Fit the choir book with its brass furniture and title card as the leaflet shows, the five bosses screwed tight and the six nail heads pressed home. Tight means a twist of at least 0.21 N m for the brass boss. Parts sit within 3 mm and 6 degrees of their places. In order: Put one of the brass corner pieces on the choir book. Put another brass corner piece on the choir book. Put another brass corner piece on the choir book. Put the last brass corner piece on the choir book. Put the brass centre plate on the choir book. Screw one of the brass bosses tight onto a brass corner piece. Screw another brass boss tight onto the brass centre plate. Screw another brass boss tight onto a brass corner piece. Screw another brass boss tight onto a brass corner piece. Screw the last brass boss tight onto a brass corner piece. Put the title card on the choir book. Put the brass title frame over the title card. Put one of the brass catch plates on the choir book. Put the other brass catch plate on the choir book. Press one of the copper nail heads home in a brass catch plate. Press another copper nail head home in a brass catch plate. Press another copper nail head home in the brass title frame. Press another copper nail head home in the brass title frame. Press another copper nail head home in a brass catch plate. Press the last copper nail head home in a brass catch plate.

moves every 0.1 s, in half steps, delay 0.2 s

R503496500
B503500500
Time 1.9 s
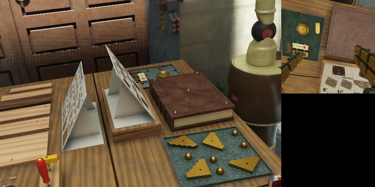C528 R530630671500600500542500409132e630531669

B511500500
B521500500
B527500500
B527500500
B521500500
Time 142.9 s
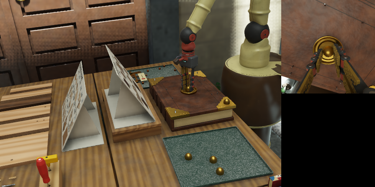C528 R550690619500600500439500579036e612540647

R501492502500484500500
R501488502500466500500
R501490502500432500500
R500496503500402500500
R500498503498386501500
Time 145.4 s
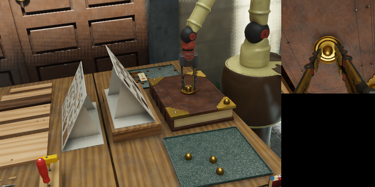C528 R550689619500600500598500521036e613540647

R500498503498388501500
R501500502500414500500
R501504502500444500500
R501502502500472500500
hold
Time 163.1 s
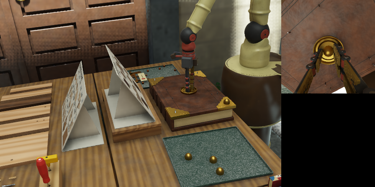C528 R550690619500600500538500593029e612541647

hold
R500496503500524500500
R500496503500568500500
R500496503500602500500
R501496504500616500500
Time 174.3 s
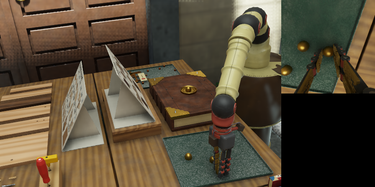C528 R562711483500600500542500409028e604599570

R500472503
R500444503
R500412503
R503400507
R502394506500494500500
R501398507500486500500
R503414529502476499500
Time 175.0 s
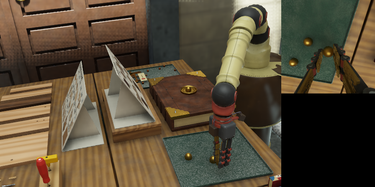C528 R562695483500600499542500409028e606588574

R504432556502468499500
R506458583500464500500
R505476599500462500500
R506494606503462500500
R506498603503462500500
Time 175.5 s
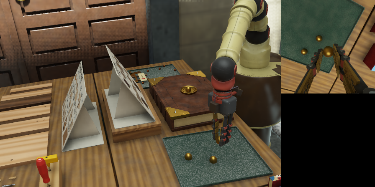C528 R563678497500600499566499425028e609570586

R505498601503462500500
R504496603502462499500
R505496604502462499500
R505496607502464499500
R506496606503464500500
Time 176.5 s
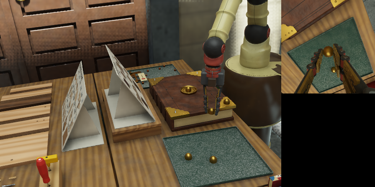C528 R565679548500600499598500482028e615546618

R505494604503464500500
R505500604503464500500
R504500603501462502500
R504500603501462502500
R506496603503462500500
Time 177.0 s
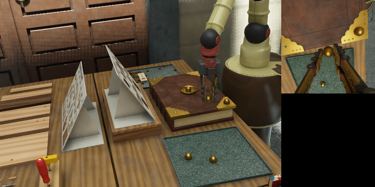C528 R566679572500600499599500512028e620540633

R506492603503462500500
R505492601502462499500
R505496604502464499500
R505498604503464500500
R505500604501462502500
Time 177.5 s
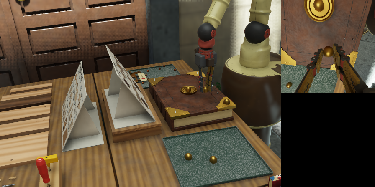C528 R567679600501600499588500547028e626536646

R504498603501462502500
R502498604503462500500
R501498602503462500500
R501498602503462500500
R499498604503464500500
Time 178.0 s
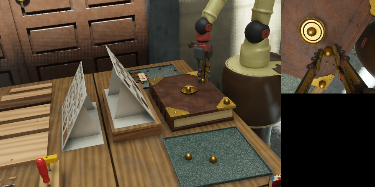C528 R568679626501600499568500574028e633534656

R499498604504464502500
R502500604503462500500
R504498603503464500500
R506498603503476500500
R506500603503488500500
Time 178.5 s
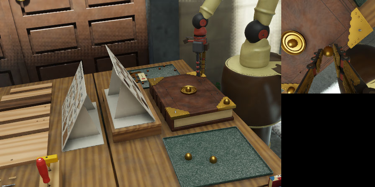C528 R569680649501600499543501590028e637533662

R506506596
R504514581
R502528550
R499536521
R499526506
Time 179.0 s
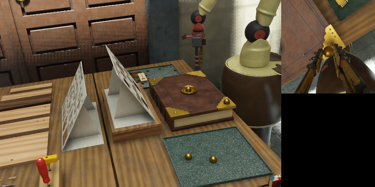C528 R570684672501600499535501594028e635534665

hold
hold
hold
hold
hold
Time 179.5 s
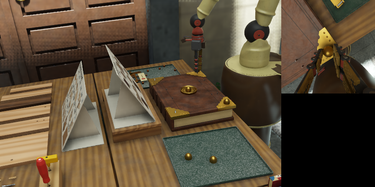C528 R570687673501600500536500593028e632535666

R500498500
R499498498
hold
hold
hold
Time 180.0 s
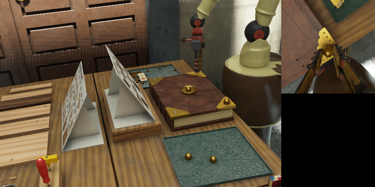C528 R569687673501600500536500593028e632535666

R503498500
R504498499
R503500497
R502502499
R501504502
R501504502
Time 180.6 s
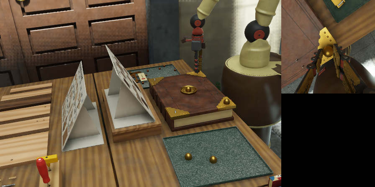C528 R570688672501600500536500593028e631535666

R501502502
R503502500
R503504500
R503504500
hold
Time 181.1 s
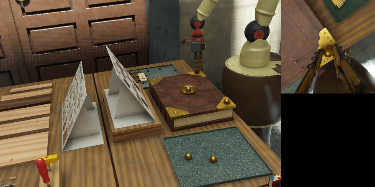C528 R570690672501600500536500593028e630535666

R500500500
hold
hold
R500500500501544502500
R500500500501586502500
R500500500500608500500
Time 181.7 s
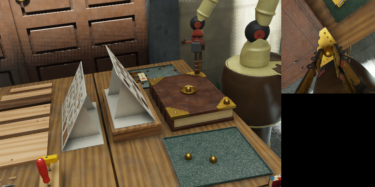C528 R570690672501600500537500593028e629536666

R501500502500610500500
R501500502500612500500
R503500500500612500500
R503500500500612500500
R503498500500610500500
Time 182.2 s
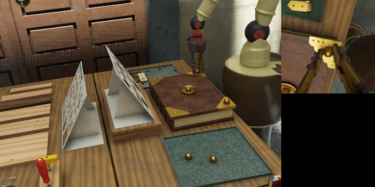C528 R569690672500600500597500525028e629536666

R503498500500610500500
R503498500500610500500
R503500500500610500500
R503500500498610501500
R502500499498610501500
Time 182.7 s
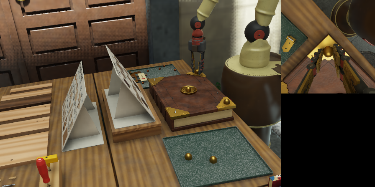C528 R569690673500600500576500435028e629535666

R502498499500610500500
R502498499500610500500
R502498499498610501500
R502498499498610501500
R502498499500610500500
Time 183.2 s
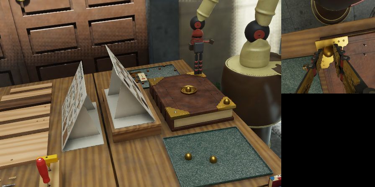C528 R570690673500600500489500401028e629535666

R502500499500610500500
R500500500498610501500
R500500500500610503500
R500498500501610502500
R500498500500610500500
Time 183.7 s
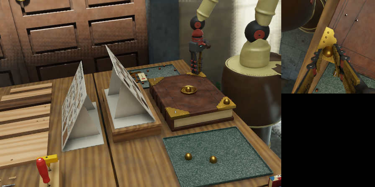C528 R570690673500600500412500453028e629535666

R500498500498610501500
R500498500498610501500
R500500500501610502500
R500500500501610502500
R500500500500610500500
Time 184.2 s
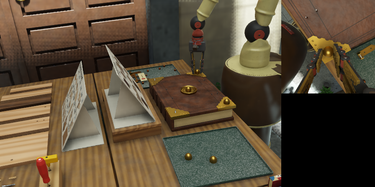C528 R570690673500600500416500554028e629535666

R500500500500610500500
R500500500500602500500
R500500500500566500500
R500500500501528502500
hold
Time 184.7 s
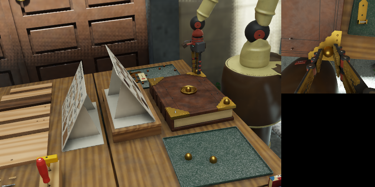C528 R570690672501600500482500598028e629535666

hold
hold
R500498500
R500498500500498500515
R500498500500498500510
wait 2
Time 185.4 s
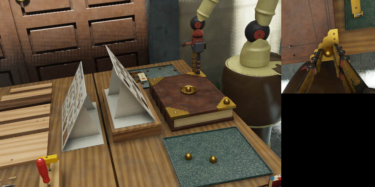C528 R570690672501600500488500599028e629535666

hold
R504496502
R504496502498492501500
R501496502498456501500
R501496502500414500500
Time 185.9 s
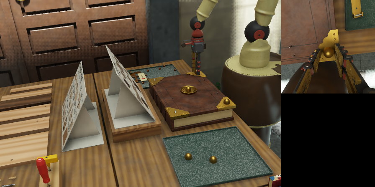C528 R570690672500600500486500599038e629535666

R501496502500390500500
R503498500500386500500
R503498500500386500500
R503496500500386500500
R503496500500386500500
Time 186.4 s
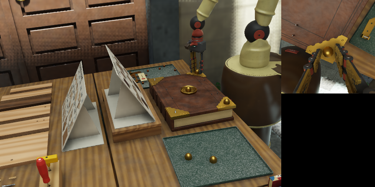C528 R570690673500600500415500552038e629535666

R503496500500386500500
R503498500500386500500
R501496502498386501500
R501498502498386501500
R501498502500386500500
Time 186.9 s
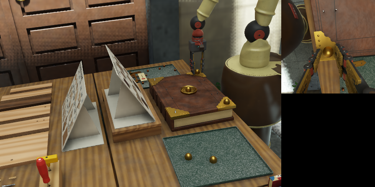C528 R570690673500600500410500456038e629535666

R503498500500386500500
R501496502500386500500
R501498502500386500500
R501498502500384500500
R501498502500386500500
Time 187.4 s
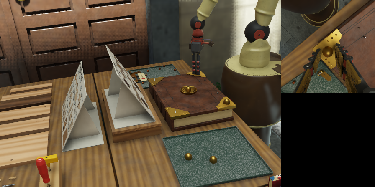C528 R570690673500600500479500402038e629535666

R501496502501386502500
R501498502501386502500
R503498500500386500500
R503498500500386500500
R501498502500386500500
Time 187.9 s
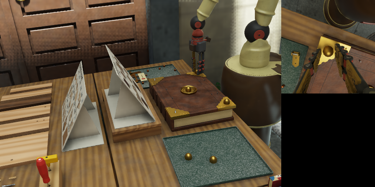C528 R569690673500600500572500430038e629535666

R501498502500386500500
R501498502500386500500
R503496500500386500500
R503496500500392500500
R503498500500430500500
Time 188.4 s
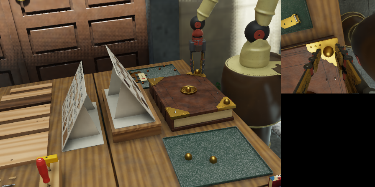C528 R569690673500600500594500533038e629535666

R501498502500472500500
hold
hold
hold
hold
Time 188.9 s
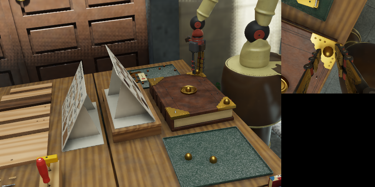C528 R569690673501600500580500560038e629535666

hold
R504498499
hold
hold
hold
R501496502
R501496502500500500480
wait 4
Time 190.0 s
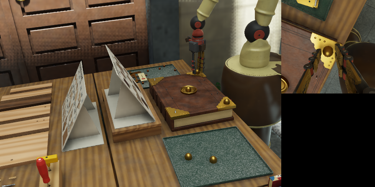C528 R570690673501600500580499560038e629535666

hold
hold
hold
hold
hold
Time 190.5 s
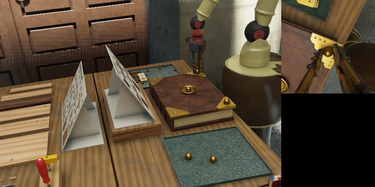C528 R570690672501600500580500560028e629535666

R503498500498506501500
R503498500498544501500
R503498500500586500500
R503498500500610500500
R503498500500614500500
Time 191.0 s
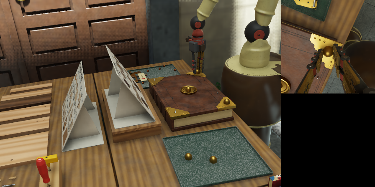C528 R570690673500600500594500534028e629535666

R503498500500614500500
R503496500500614500500
R503498500500614500500
R503498500500614500500
R503498500500614500500
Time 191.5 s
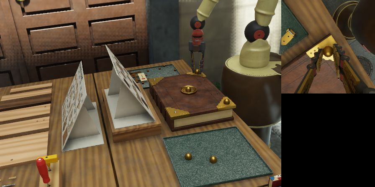C528 R569690673500600500585500448028e629535666

R503498500500614500500
R503498500500616500500
R503498500500616500500
R503498500500614500500
R503498500500614500500
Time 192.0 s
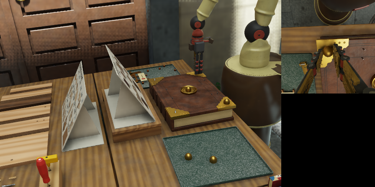C528 R569690673500600500501500400028e629535666

R504498499500614500500
R504496499500614500500
R504496499500614500500
R503496500500614500500
R503498500500614500500
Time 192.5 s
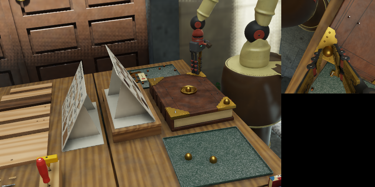C528 R570690673500600500411500454028e629535666

R503498500500616500500
R502498499500616500500
R502498499500614500500
R502498499500614500500
R503498500500614500500
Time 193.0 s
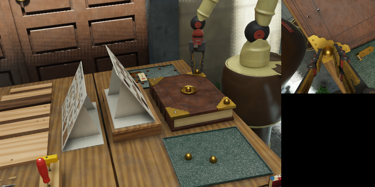C528 R570690673500600500414500551028e629535666

R503498500500614500500
R502498499500608500500
R502498499500570500500
R503498500500528500500
hold
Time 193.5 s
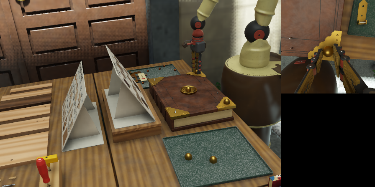C528 R570690673500600501483499598028e629535666

hold
hold
R503498500500500500515
R503498500500500500510
hold
hold
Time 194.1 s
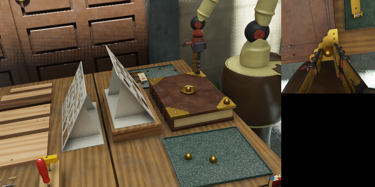C528 R570690673500600501488499599029e629535666

hold
hold
R500496500498494501500
R500496500498456501500
R501498502500414500500
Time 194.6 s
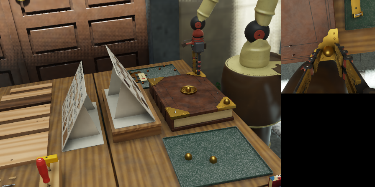C528 R570690672500600500484500599038e629535666

R503498500500390500500
R503498500500386500500
R501496502500386500500
R501498502500386500500
R501498502500386500500
